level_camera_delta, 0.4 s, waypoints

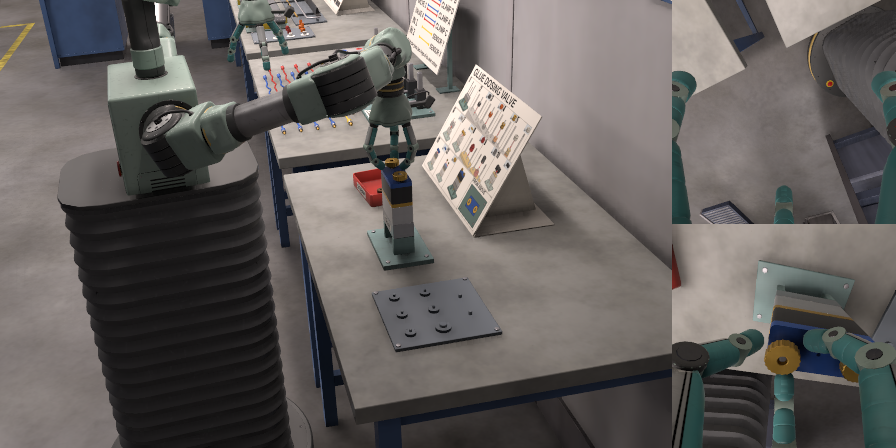R 72 667 1588, 0 100 -1, -16 -1 -99, 38, tips 0 -27 147, 23 13 147, -23 13 146. L -233 540 2027, 0 100 0, 25 0 -97, 142, tips 0 82 147, 71 -41 147, -71 -41 147. Base. Camera 864, -3 45 89, 100 7 0

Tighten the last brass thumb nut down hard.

R499499500501387500499i500500500m500500500 L500500500 B500501500
